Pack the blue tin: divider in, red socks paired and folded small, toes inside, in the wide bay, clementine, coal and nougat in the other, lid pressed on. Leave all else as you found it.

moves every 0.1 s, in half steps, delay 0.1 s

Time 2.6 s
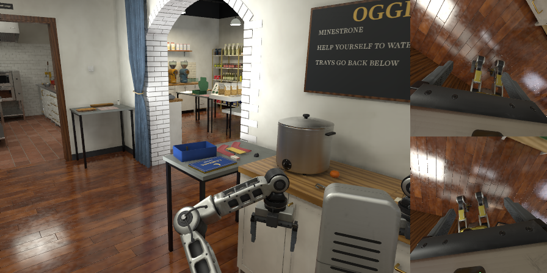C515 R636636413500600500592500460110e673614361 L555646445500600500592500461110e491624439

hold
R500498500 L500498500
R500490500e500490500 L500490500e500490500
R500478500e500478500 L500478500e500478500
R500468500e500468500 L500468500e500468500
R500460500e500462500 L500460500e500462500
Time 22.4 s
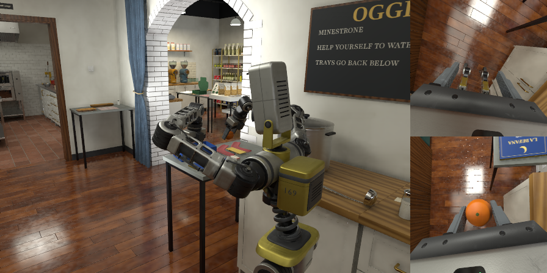C515 R530604618463587533566499575053e617574622 L486612562492599507565500576085e467568491

B535500500
B540500501
B545500501
B550500500
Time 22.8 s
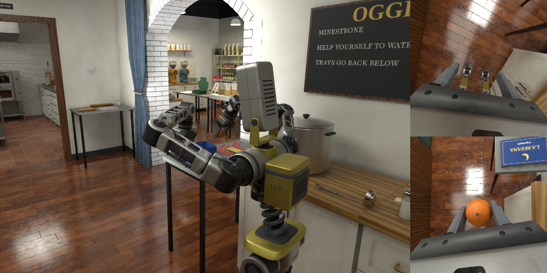C515 R518604627463587533566499575053e605574632 L475613572492599507566500575085e456569501

B554500500
B558500501
L500500500 B562500501
B565500500
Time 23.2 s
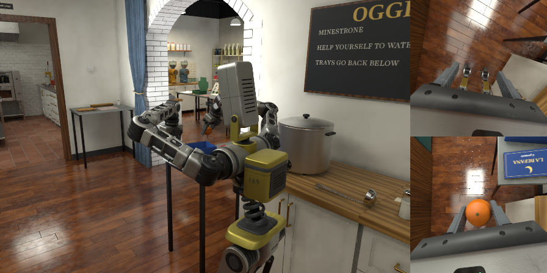C515 R500604643463587533566499576053e587574647 L457613587492599507565500576085e438569516

B568500500
B570500500
B571500501
B572500501
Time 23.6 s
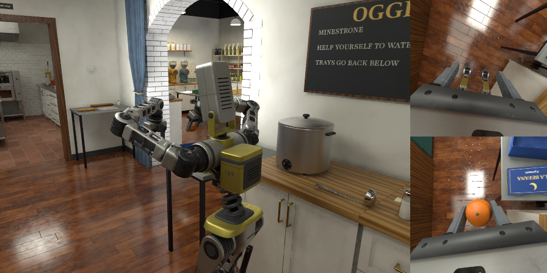C515 R478604662463587533565499576053e565574667 L435613607492599507565500576085e416569535

B573500500
B573500500
B572500501
B570500501
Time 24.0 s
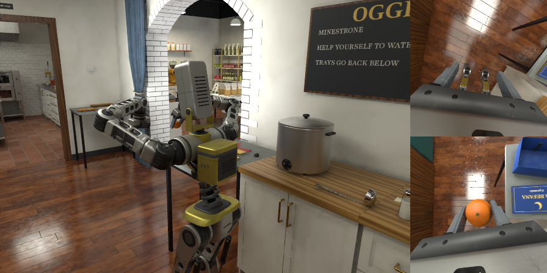C515 R453604683463587533565499576053e540574688 L410613628492599507565500576085e391569556

B569500500
B567500500
B564500500
B561500501
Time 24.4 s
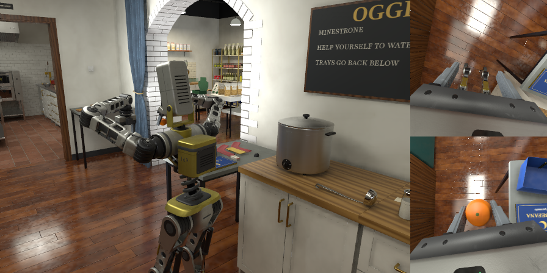C515 R430604703463587533565499576053e517574708 L387613647492599507565500576085e368569576

B558500501
B554500500
B549500500
B544500500
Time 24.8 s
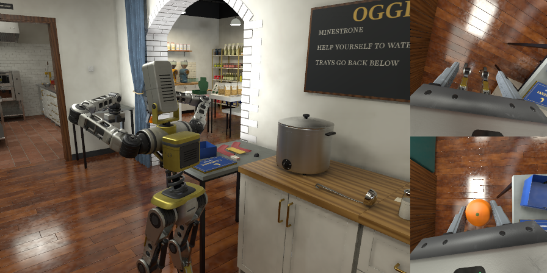C515 R410604719463587533565499576053e497574724 L367613664492599507565500576085e349569592

B538500500
B533500500
B528500501
B522500500
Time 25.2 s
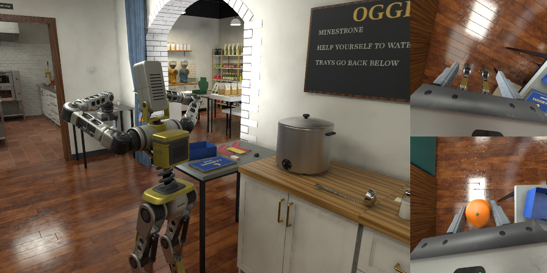C515 R397604731463587533565499576053e484574736 L354613675492599507565500576085e336569603

B515500500
B509500500
B505500498
B509500487
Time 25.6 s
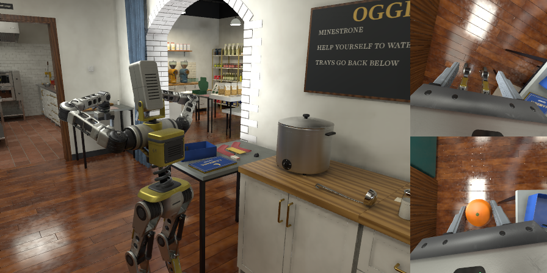C515 R391604735463587533565499576053e479574740 L348613680492599507565500576085e330569608

B520499470
R500502504 L499502505 B531499454
B537498447
B535498449
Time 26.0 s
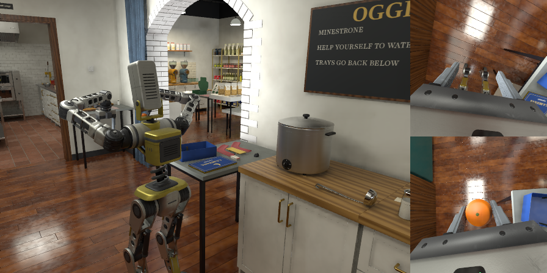C515 R396604744465586536571499570053e483574742 L348612692493599508571500570085e324569622

L502498499 B527499461
B513500479
L501498495 B505500495
R499496494 L500498493 B508500502
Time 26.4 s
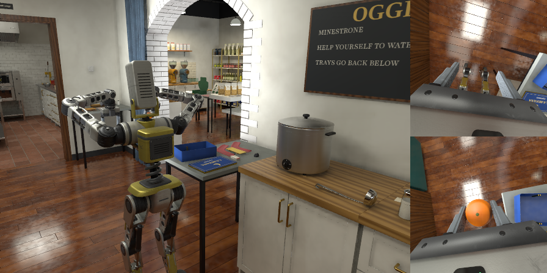C515 R402605757470587539579500561053e488574744 L348613712494599508579500562085e316569645

B517500502
B526500500
B535500500
B543500500
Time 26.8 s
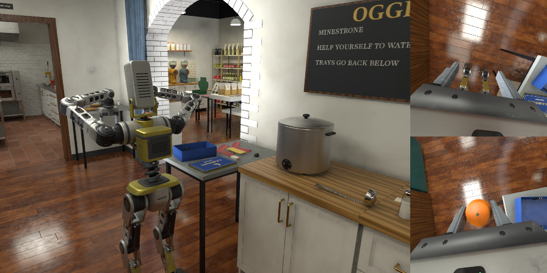C515 R397604762470587540579499562053e483574750 L344613716494599509579500562085e312569649

B549500500
B555500499
B560500500
B564500500
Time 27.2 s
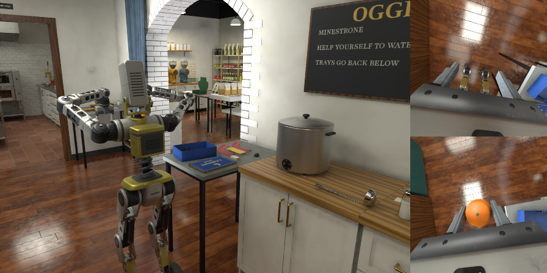C515 R384604778470587540579499562053e470574766 L331613732494599509579500562085e299569666

B566500500
B568500500
B569500500
B570500500
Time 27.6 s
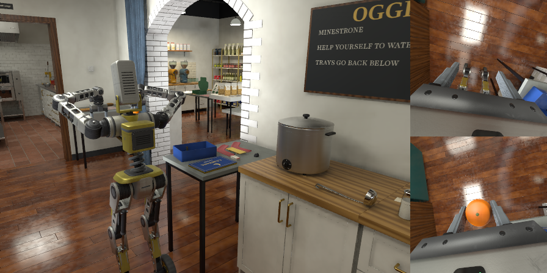C515 R366604801470587540579499562053e452574789 L313613755494599509579500562085e281569688

B568500500
B566500500
B562500500
B558500500
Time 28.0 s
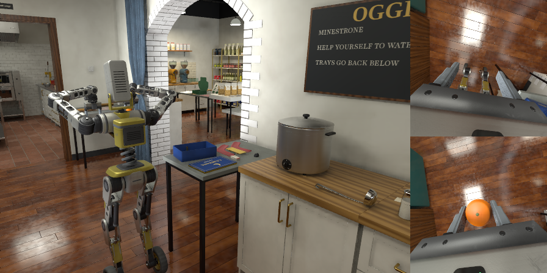C515 R348604825470587540579499562053e434574812 L294613779494599508579500562085e262569712

B553500500
B547500500
B540500500
B533500500
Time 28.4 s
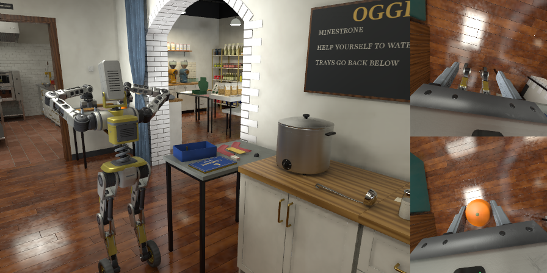C515 R333604843470587540579499562053e419574831 L280613797494599508579500562085e248569730

B525500500
B516500500
B507500500
B502500499
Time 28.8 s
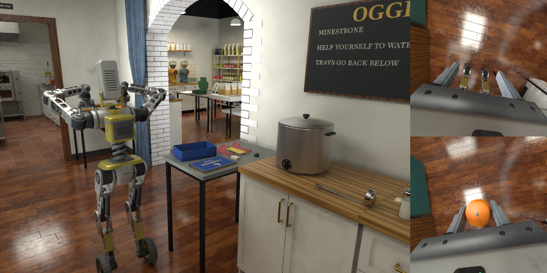C515 R326605853470587539579499562053e412574840 L273613806494599508579500562085e241569740

B503500495
B506500491
B510500486
B514500481
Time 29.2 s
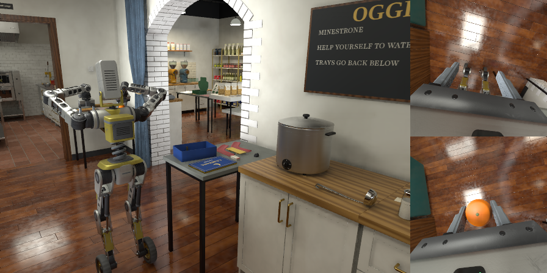C515 R327604853470587540580499561053e413574840 L273613808494599509580500561085e240569742

B517500477
R501500502 L501500502 B519499473
B521499468
R503500501 B524499464
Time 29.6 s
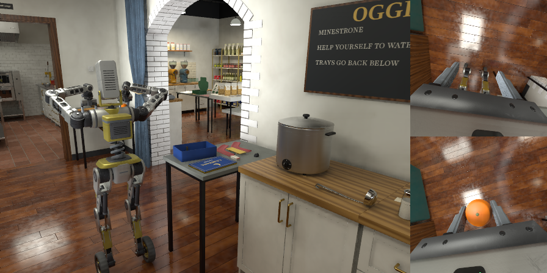C515 R331604861473587542583499555053e416574841 L274613819495599509583500555085e237569755

B527499460
B530499456
B532499452
L501500502 B535499449
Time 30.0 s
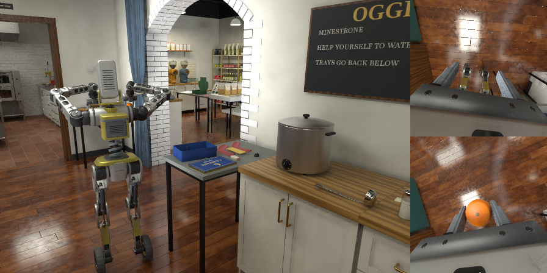C515 R340604871478587545590499545053e422574842 L279613837496599510589500545085e234568779

B537498445
B540498441
B542497438
R502500499 B544497435
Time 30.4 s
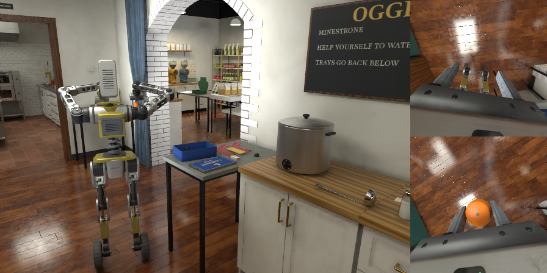C515 R354604885486587548596499529053e430574842 L288612861497599510596500529085e234568811

B546497432
B548497430
B549497427
B551497424
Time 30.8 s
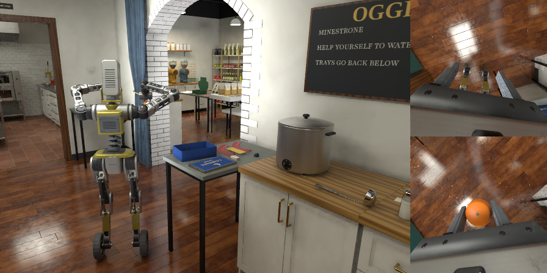C515 R375604897496587550600499509053e441574840 L305612888499599511600500509085e242568850

L502500499 B552496422
B553496421
B555496419
R502500499 B556496417
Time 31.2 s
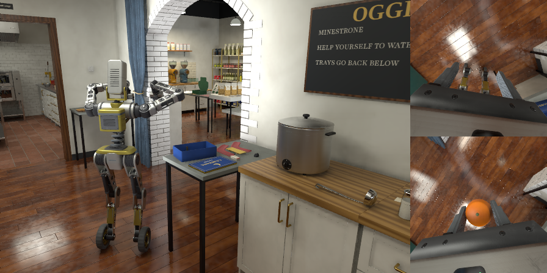C515 R401604906508587549599499485053e451574835 L331613914502599510599500485085e261569891

B557495416
B557495415
B558496415
B558496414
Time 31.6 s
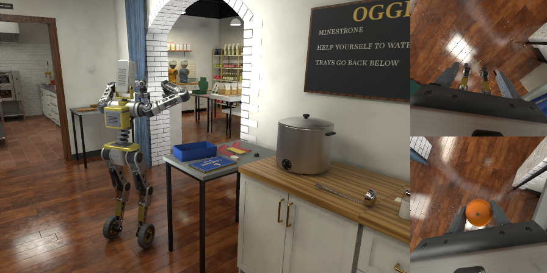C515 R431604909520587546592499460053e462574827 L365613934504599509592500460085e292569930

B558495414
L502500499 B558495413
B558495414
B558496414
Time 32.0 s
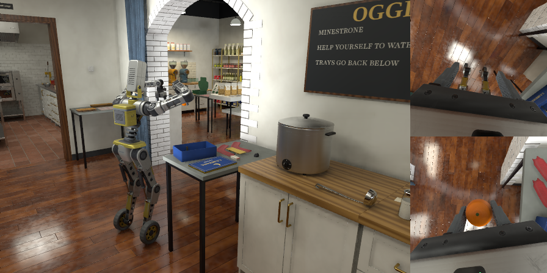C515 R461604904532587539578499438053e470574817 L405613945507599508578500438085e332569961

B557496415
B557496416
B556495417
B555496418
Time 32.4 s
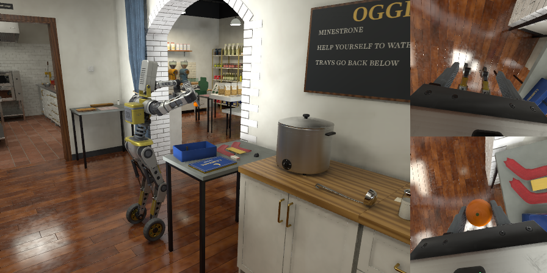C515 R489604891541587529560499420053e474574805 L445613945509599506560500420085e379569979

B554496419
B553496421
B552496424
B550497426
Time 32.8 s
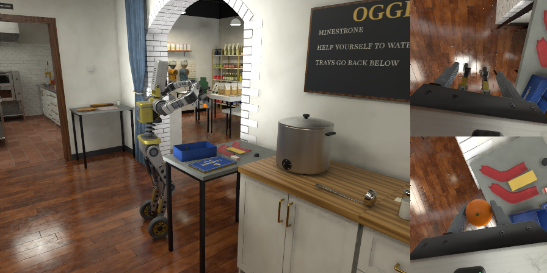C515 R511604872546587518538499407053e476574792 L482613936510599504538500407085e427569985

B548497429
B546497431
B545497434
R500500500 B543498437
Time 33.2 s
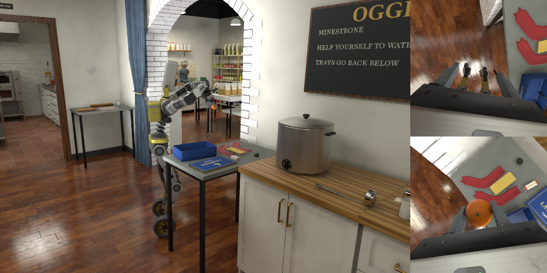C515 R527604852549587508517499401053e475574782 L512613920510599501517500401085e469569980

B540498440
B538498443
B536498447
L500500500 B533499451
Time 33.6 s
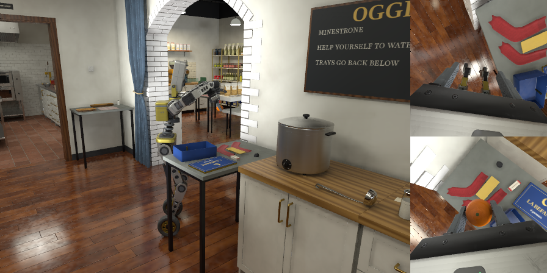C515 R536604832550587499498499400053e472574773 L534613902510599500498500400085e503569969

B530499455
B528499459
B526499462
L500500500 B523499466
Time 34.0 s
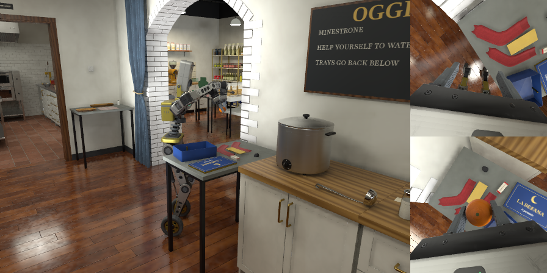C515 R540604816549587492484499401053e469574767 L548613886510599498484500401085e527569957

R501500502 B519499471
B516500476
B514500480
L499500503 B511500484
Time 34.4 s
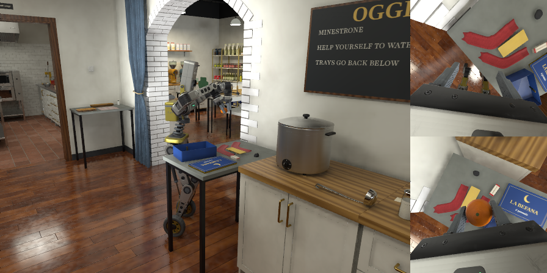C515 R542604806548587487475499403053e467574763 L556613874510599497475500403085e541569947

B508500488
R498498501 B505500493
B502500497
B500500492
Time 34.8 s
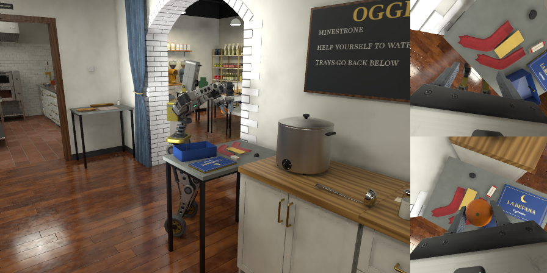C515 R543604801548587485472499404053e466574761 L560613870510599497472500404085e547569943

B499500481
B499500467
B499500455
R499500498 L501500497 B499500445
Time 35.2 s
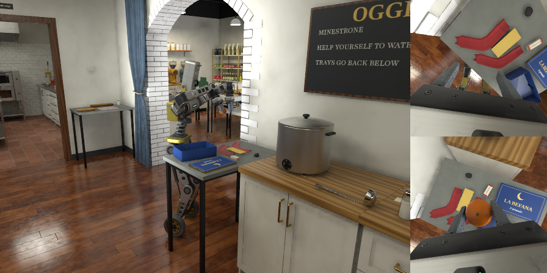C515 R538604797547587483466499406053e459574761 L558613864510599496466500406085e550569938

B499500437
R497500499 B498500431
B498500427
B498500425
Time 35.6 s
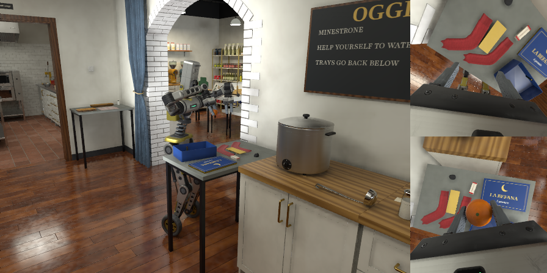C515 R519604783543587474449499414053e435574762 L552613845509599494450500414085e558569919

B499500426
B499501430
B499501435
B498500443
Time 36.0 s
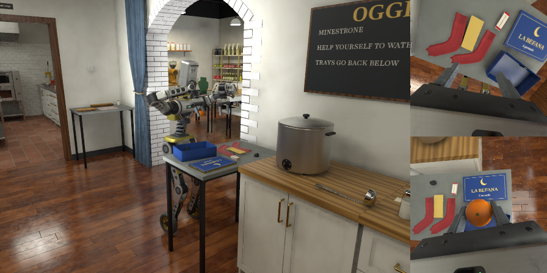C515 R494604771536587465432499427053e407574770 L540613824507599493432500427085e562569895

B499500453
B499500464
B500500476
R503500501 L501500502 B500500489
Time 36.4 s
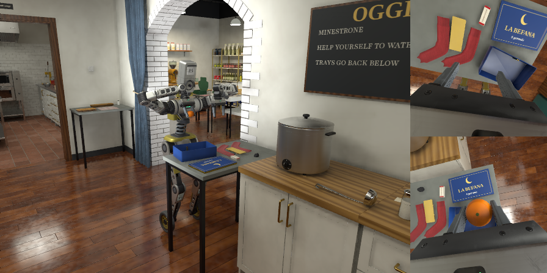C515 R476604766531587460421499438053e390574778 L529613812506599492421500438085e562569879

R504500500 L501500502
hold
hold
hold
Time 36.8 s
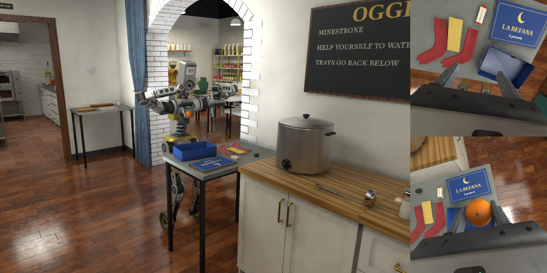C515 R475604766530587460420499440053e388574780 L528613811506599491420500440085e562569877

R512538481
R527576463501500502500
R534592455
R534590455502500499500
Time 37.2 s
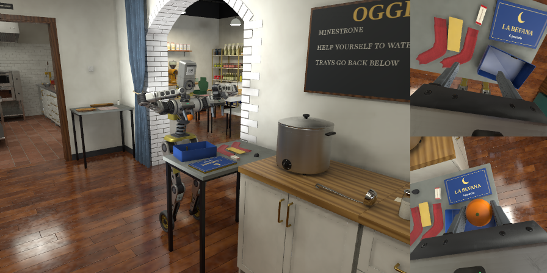C515 R477613762529587460420499440053e390576778 L528613811506599491420500440085e561569877

R533590458502498499500e527526482
R533590458e532524484
R534590455501500502500e536530482
R534590455e538532482
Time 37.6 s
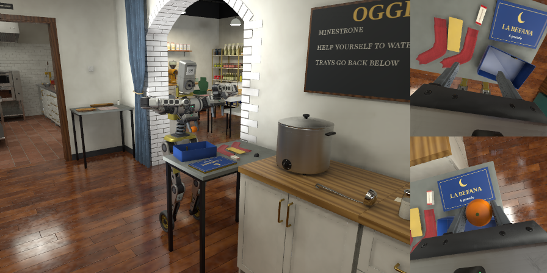C515 R485632753529588462421499439053e397582774 L528613811506599491420500440085e562569877

R534592455502500499500e544534484
R533592458e545538486
R534592459500498500500e550540487
R535590461500498500500e552536490
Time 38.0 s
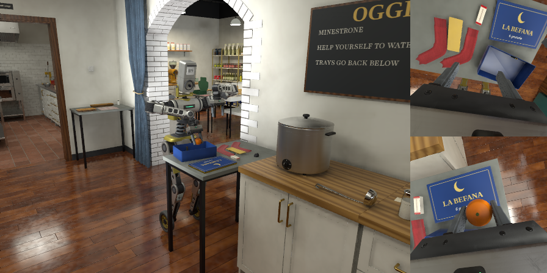C515 R492653743528589463420500439053e406590770 L528613811506599491420500440085e561569877

R532584463502500499500e552536493
R527576466e542538496
R516568477500500500500e531540498
R506560487e520532498
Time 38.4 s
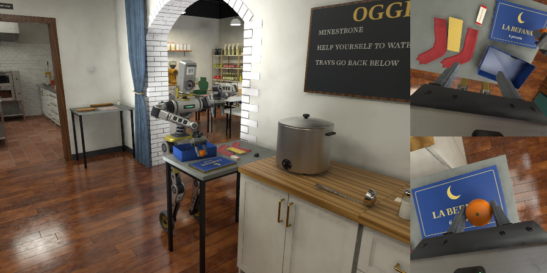C515 R499671735528589464421500439053e417598769 L528613811506599491420500440085e561569877

R501546495
R499536498
R500524500
R499514498 L504506502
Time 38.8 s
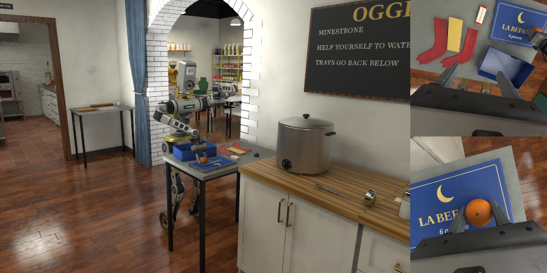C515 R500682734528589464421500439053e420604769 L528613811506599491420500440085e561569877

L527532510503500501500
R500500500500500500527 L552562518504500502500
L565578525505500504500
R499492503 L566580526505500504500
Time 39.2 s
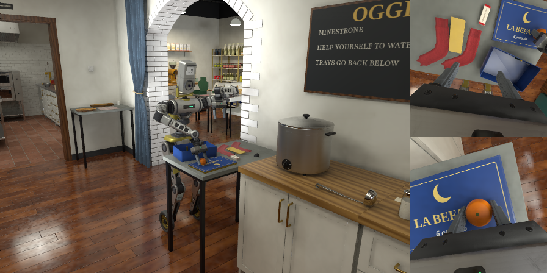C515 R500684733528589464421500439053e421605769 L534620813505600493420500440085e565573880

R492460509 L564576527504500502500
R485424518 L564576527504500502500e526536540
R484410528 L566578526505500504500
R486414536503498501495 L565580525505500504500
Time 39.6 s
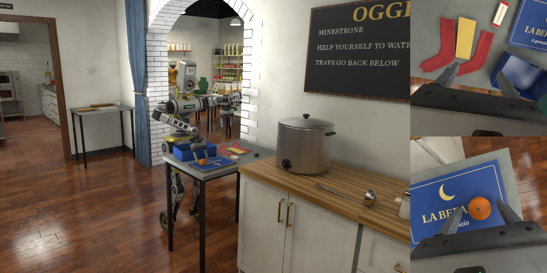C515 R498676735528589464421500439080e417600768 L548637819502600496420500440085e572583889

R493422552516496495500 L557580522505500501500
R499428570530494487495 L546582520
R504436583539492484500 L531588514503500501500
R508442593546490483495 L518592508e505534504
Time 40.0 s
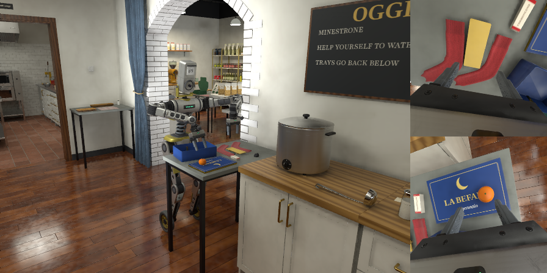C515 R496658747533591474423510437071e408593769 L560655824500600500420500440085e576592894

R512444600547490482500 L509588504e501532495
R512442604546490480495 L502578503e500530493
R512440604546490480500 L499554503
R512440600547490482495 L500532500
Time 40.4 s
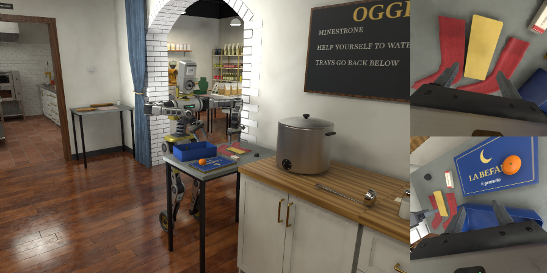C515 R498645768546589507431541441061e401593770 L563674826500600501420500440085e576600894

R510444589543490482500 L499516498
R508450574538492485495
R505466553526494489500
R505480532517496493495
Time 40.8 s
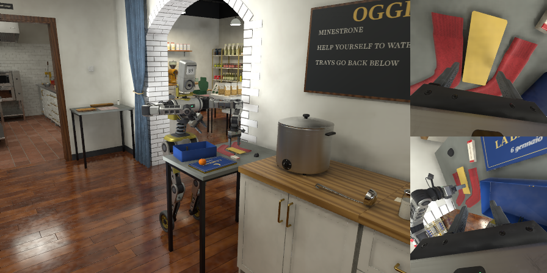C515 R500633787555576536441565453051e398595771 L563678826500600500420500440085e576602893

R502490515
R500496504502500499495
R500500500
R500500500500500500495
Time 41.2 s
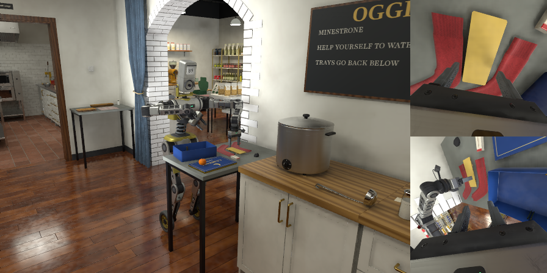C515 R500630791556571542443570457041e397596771 L563678826500600500420500440085e576602893

hold
R500500500500500500495 L500502500500500500497
L500516500
L502532499498500501500
